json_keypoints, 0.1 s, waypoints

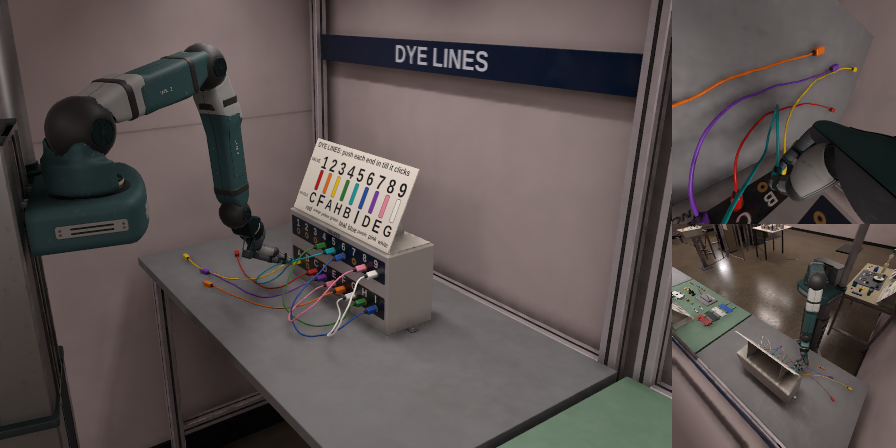R 509 340 87, 85 -5 -52, -26 82 -51, 0, tips 15 36 124, 16 58 125, 7 45 63. Base. Camera 89 -1151 737, 34 88 -34, 93 -36 -1
{"arm": {"points": [406.7, 346.0, 149.4, 511.8, 331.4, 92.4, 506.5, 348.1, 82.1], "thumb": [14.7, 36.0, 124.3], "index": [16.3, 58.1, 125.5], "middle": [6.6, 44.7, 62.5]}, "base": [0.0, 0.0, 0.000]}

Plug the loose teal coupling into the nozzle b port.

{"arm": {"points": [426.4, 346.5, 122.4, 531.5, 331.4, 65.5, 526.2, 348.4, 55.1], "thumb": [21.7, 65.0, 110.3], "index": [21.4, 29.4, 111.2], "middle": [6.6, 44.7, 62.4]}}
